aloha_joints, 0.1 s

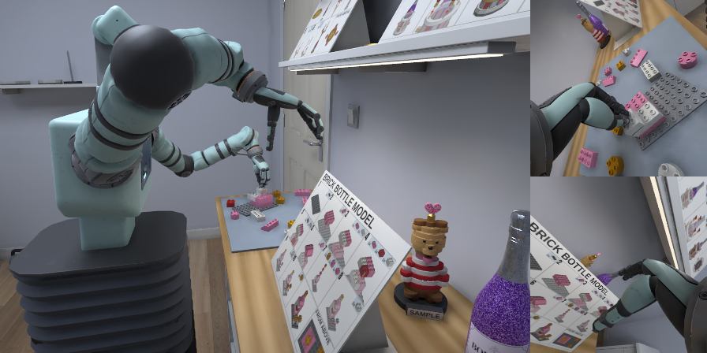R joints 121 87 -81 135 -148 123 -141, 413 -265 383, 16 -27 -95, 93 -27 23, 81, tips 13 -10 103, 18 89 104, 3 89 105. L joints 24 46 7 95 114 -112 -12, 465 351 93, 0 0 -100, -47 88 0, 0, tips 13 -34 105, 18 -42 106, 3 -42 106. Torso joints 273. Base. Camera 228 -883 504, 19 94 -29, 98 -20 -2
[0.415, 0.809, 0.115, 1.654, 1.984, -1.961, -0.203, 0.00, 0.013, -0.034, 0.105, 0.018, -0.042, 0.106, 0.003, -0.042, 0.106, 2.116, 1.512, -1.414, 2.357, -2.583, 2.151, -2.455, 1.00, 0.013, -0.010, 0.103, 0.018, 0.089, 0.104, 0.003, 0.089, 0.105, 0.273, 0.000, 0.000, 0.000]

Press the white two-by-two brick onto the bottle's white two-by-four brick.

[0.415, 0.809, 0.115, 1.654, 1.984, -1.960, -0.203, 0.00, 0.015, -0.052, 0.097, 0.016, -0.030, 0.100, 0.004, -0.036, 0.102, 2.116, 1.512, -1.414, 2.357, -2.583, 2.151, -2.455, 1.00, 0.013, -0.010, 0.103, 0.018, 0.089, 0.104, 0.003, 0.089, 0.105, 0.273, 0.000, 0.000, 0.000]
